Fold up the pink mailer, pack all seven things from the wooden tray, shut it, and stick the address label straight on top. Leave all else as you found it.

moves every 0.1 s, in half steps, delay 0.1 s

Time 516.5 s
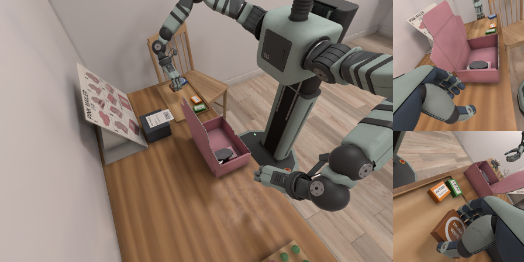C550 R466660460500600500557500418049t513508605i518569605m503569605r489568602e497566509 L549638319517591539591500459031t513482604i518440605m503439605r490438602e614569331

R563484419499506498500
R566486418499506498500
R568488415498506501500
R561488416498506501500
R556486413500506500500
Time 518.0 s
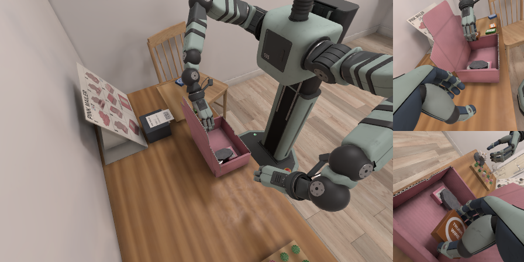C550 R503655383501600501544500410049t512508605i518569605m503569605r489569602e501570462 L549638319517591539591500459031t513482604i518440605m503439605r490438602e614568331

R501584487
R499578498
R499558503
R499534503t499514499i500492500m500496500
R500514504t500505500i500497500m500499500r500499500
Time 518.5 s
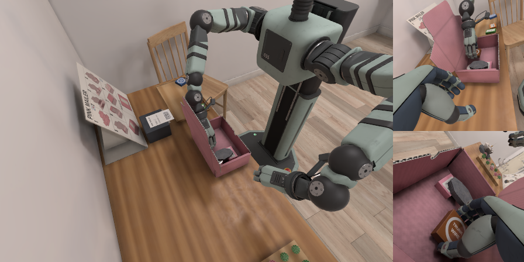C550 R504675379501600500543500410049t512508605i518569605m503569605r489569602e500583456 L549638319517591539591500459031t513482604i518440605m503439605r490438602e614568331

R501504504t500499500i500501500m500501500r500501500
hold
Ri500501500m500501500r500501500
Rt500499500i500501500m500501500r500502500
Rt500497500i500503500m500503500r500503500
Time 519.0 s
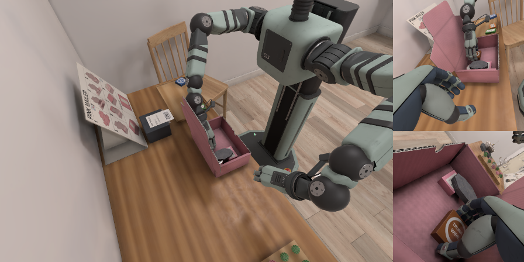C550 R504676380500600500543500410053t512505605i518571605m503571605r489570602e500583456 L549638319517591539591500459031t513482604i518440605m503439605r490438602e614568331

Rt500496500i500504500m500504500r500504500
Rt500497500i500504500m500504500r500504500
Rt500499500r500504500
Rt500501500i500501500
hold
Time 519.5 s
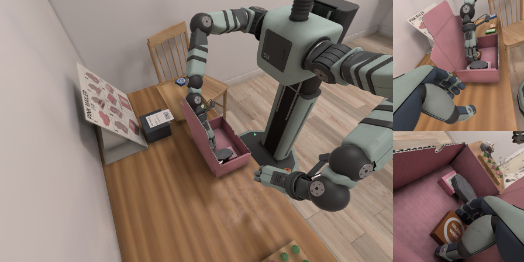C550 R504676380500600500543500410060t512503605i518576605m503575605r489576602e500583456 L549638319517591539591500459031t513482604i518440605m503439605r490438602e614568331

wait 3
R500498504
hold
hold
R501498504
hold
R501492502
R499464503
R500430504
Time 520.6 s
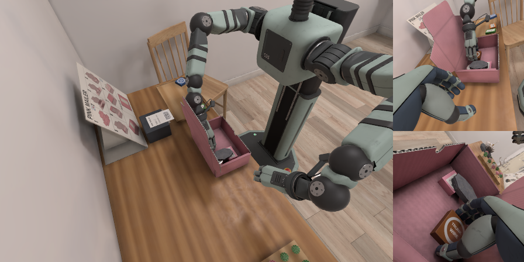C550 R503675380501600500543500410060t512503605i518576605m503575605r489576602e500581457 L549638319517591539591500459031t513482604i518440605m503439605r490438602e614568331

R498406507500502500500e503444525
R498402516500504500500t500498500i500502500m501502500r500502500
R491430547500512500500t500496500i500504500m501504500r500504500
R483462582500522500500
R478484601500526500500
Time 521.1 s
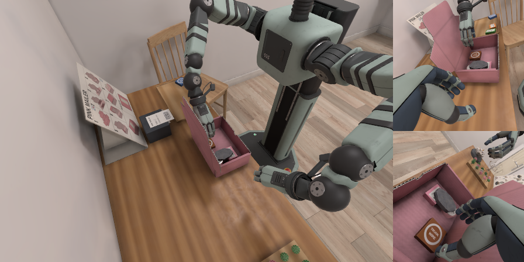C550 R502654387500600500537500407065t512500605i518578605m504578605r489579602e500565470 L549638319517591539591500459031t513482604i518440605m503439605r490438602e614569331

R475490606500526500500
R475494606502528499500
R475496606502528499500
R472498608500528500500e499492601
R469500607500528500500e504500602
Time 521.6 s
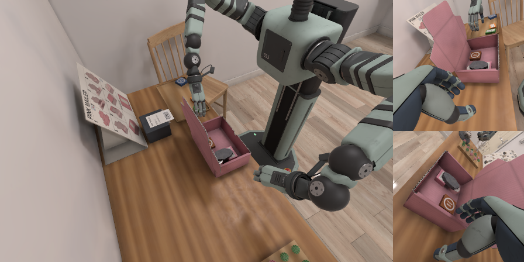C550 R495652415500600500512500401068t512499605i518579605m504579605r489580602e499558496 L549638319517591539591500459031t513482604i518440605m503439605r490438602e614569331

R468506603500530500500
R468508592500530500500
R465510596502532499500
R464508600502532499500
R463508603500532500500
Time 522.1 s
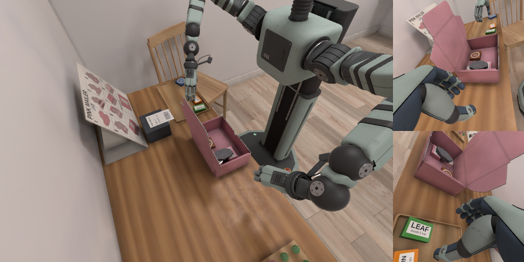C550 R486654442500600500482500402068t512499605i518579605m504579605r489580602e504560522 L549638319517591539591500459031t513482604i518440605m503439605r490438602e614569331

R461510602500532500500
R463508603500532500500e539530583
R463506603501532502500e545532581
R463508603503532501500e546534572
R466510599502532499500e545520555
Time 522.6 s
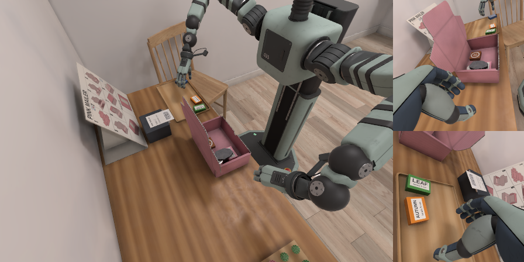C550 R475656470500600499454499411068t512499605i518579605m504579605r489580602e516569545 L549638319517591539591500459031t513482604i518440605m503439605r490438602e614569331

R469508596500530500500e537486524
R468502594500530500500e526446490
R476500574503524501500e511446474
R482500552503516501500e503468481
R491500527500510500500e501486491
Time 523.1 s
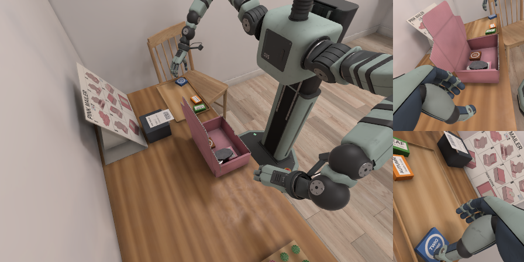C550 R467658494500600500432500427068t512499605i518579605m504579605r489580602e522560545 L549638319517591539591500459031t513482604i518440605m503439605r490438602e614569331

R498500512500504500500
hold
hold
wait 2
R502500499
R504500499
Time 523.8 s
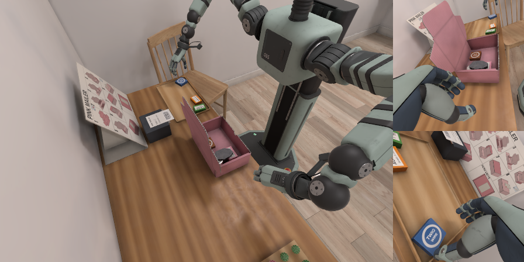C550 R467658495500600500431500428068t512499605i518579605m504579605r489580602e522560544 L549638319517591539591500459031t513482604i518440605m503439605r490438602e614569331

R504500499
hold
hold
R503528501500502500500e479510489
R503558503500504500500e460520479
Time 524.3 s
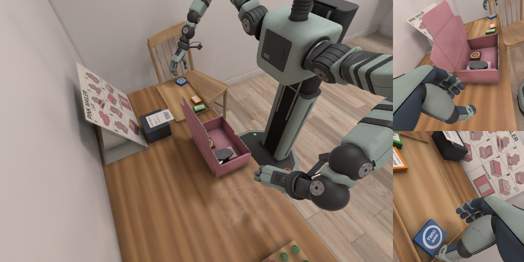C550 R467660494500600500430500428068t512499605i518579605m504579605r489580602e521560544 L549638319517591539591500459031t513482604i518440605m503439605r490438602e614569331

R503564503500504500500e457526478
R503554501
R504544500
R504534499
R499520496
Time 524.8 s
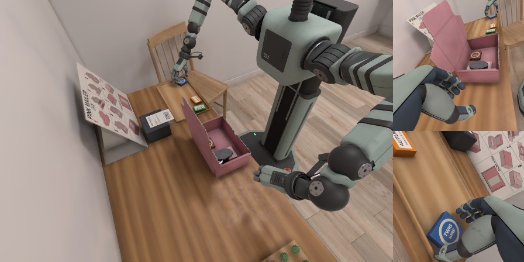C550 R467674495500600500429500430068t512499605i518579605m504579605r489580602e513569542 L549638319517591539591500459031t513482604i518440605m503439605r490438602e614569331

R491506493
R489500489
R490502491
R491506493t501504500
R492510497t501506501
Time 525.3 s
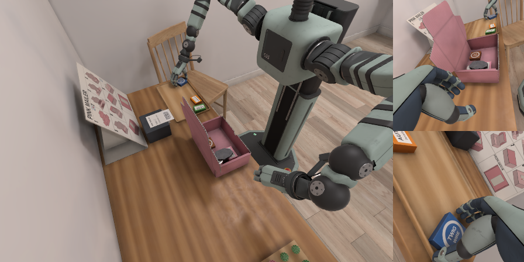C550 R465676492500600500429500430073t512493603i518579605m504579605r489580602e510570540 L549638319517591539591500459031t513482604i518440605m503439605r490438602e614569331

Rt501508501
R497508499t500505501i500496500m500496500r500497500
Ri500493500m500493500r500494500
Rt500505501i500490500m500490500r500491500
Ri500499500m499500500
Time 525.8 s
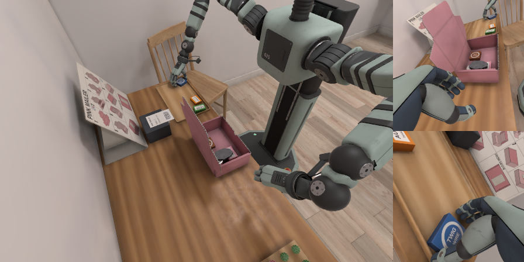C550 R464676492501600501429501430070t513491603i518574605m504574605r489576602e510571539 L549638319517591539591500459031t513482604i518440605m503439605r490438602e614569331

Rt500512502i500500501m500502500
Rt500518503i500498501m500502500
Rt501525503i500493500m500497500
Rt501525502
hold
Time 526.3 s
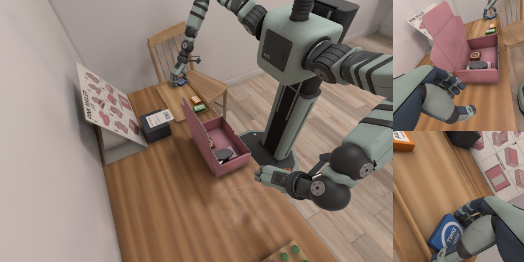C550 R465676492501600501429502430064t512494604i518568606m503572605r489571602e510570539 L549638319517591539591500459031t513482604i518440605m503439605r490438602e614569331

hold
Ri500499500
hold
hold
hold
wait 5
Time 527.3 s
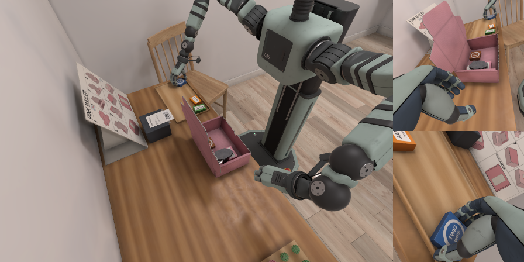C550 R464676492501600502429502430058t512498605i518566606m503571605r489571602e509570539 L549638319517591539591500459031t513482604i518440605m503439605r490438602e614569331

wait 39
R500474500
R504442494497498503500
R518438463497488503500t501515498i500491498m500495499r500498500
R531450432498476501500i499488498m500493499r500494500
R540466411500470500500i499487498m500492499r500497500e486476465
